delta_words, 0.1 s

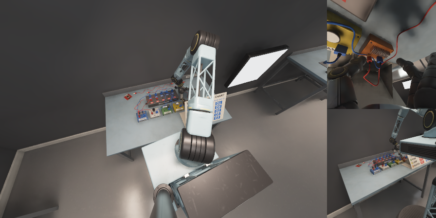R 259 941 740, 49 85 -19, 59 -17 79, 84, tips 0 -55 176, 30 125 157, 0 53 178, -30 122 159. Camera 1891, 0 85 53, 100 0 0

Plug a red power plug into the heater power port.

R right 1 down 6 away 3 tipaway 1 open 5t500498500i500500500m500502500r500503497
